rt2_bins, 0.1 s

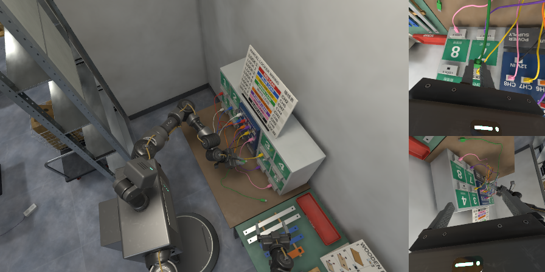R 541 -171 399, 18 80 -57, -98 22 0, 110. L 547 231 250, 73 -12 -68, 16 99 0, 15. Base. Camera 308 -339 1643, 5 50 -86, 96 -26 -10

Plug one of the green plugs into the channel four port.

0 128 128 128 128 128 128 0 129 139 138 128 127 130 255 128 128 128
